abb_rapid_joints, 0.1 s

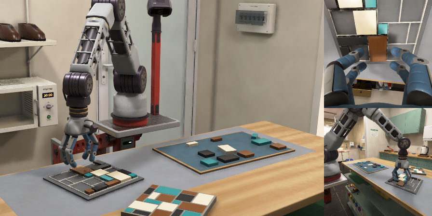R joints 50 37 98 0 45 29, 660 -445 51, 0 0 -100, 19 -98 0, 55, tips 18 -36 146, 18 35 146, -18 35 146, -18 -35 146. Torso joints 405. Camera 1945 -1087 570, -77 59 -23, 60 80 2
MoveAbsJ [49.8,36.9,97.9,0.0,44.9,29.4], vmax, fine, tool0;
g_MoveTo 55.0;
Set_thumb [18.2,-35.7,146.3];
Set_index [18.4,35.3,146.3];
Set_middle [-18.4,35.2,146.4];
Set_ring [-18.4,-35.3,146.4];
Set_torso [405.0];

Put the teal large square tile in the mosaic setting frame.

MoveAbsJ [47.8,34.2,99.1,0.0,46.5,27.8], vmax, fine, tool0;
g_MoveTo 55.7;
Set_thumb [18.2,-36.0,146.3];
Set_index [18.4,35.8,146.3];
Set_middle [-18.4,35.6,146.5];
Set_ring [-18.4,-35.7,146.4];
